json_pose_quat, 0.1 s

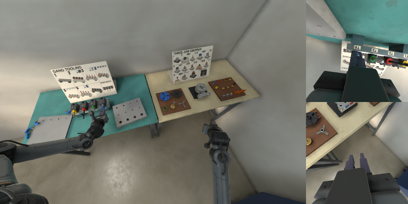R 531 -294 984, 61 -11 -79, -4 -99 11, 20. L 451 483 947, 75 43 -50, -50 87 0, 5. Base. Head 15 60. Camera 225 17 1676, 49 13 -86, 26 -97 0
{"right": {"position": [0.531, -0.294, 0.984], "rotation": [0.058, 0.945, -0.001, 0.320], "gripper": 0.020}, "left": {"position": [0.451, 0.483, 0.947], "rotation": [0.486, -0.222, 0.836, 0.129], "gripper": 0.005}, "base": [0.000, 0.000, 0.000], "head": [0.260, 1.039]}

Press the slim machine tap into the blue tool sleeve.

{"left": {"position": [0.454, 0.484, 0.949], "rotation": [0.515, -0.217, 0.818, 0.136], "gripper": 0.000}}
